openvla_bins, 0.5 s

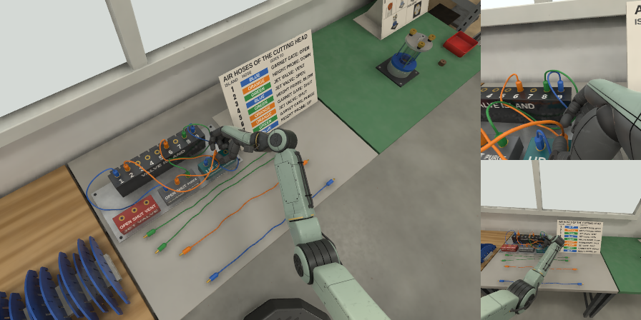R -90 -21 991, -63 59 51, -47 -81 35, 7, tips 22 38 129, 24 75 131, 8 53 89, -13 49 80. Base. Camera 948, 7 -47 -88

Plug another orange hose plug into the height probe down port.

128 128 129 128 128 128 0 128 130 128 129 124 127 128 128 128 128 128 128 128 128 128
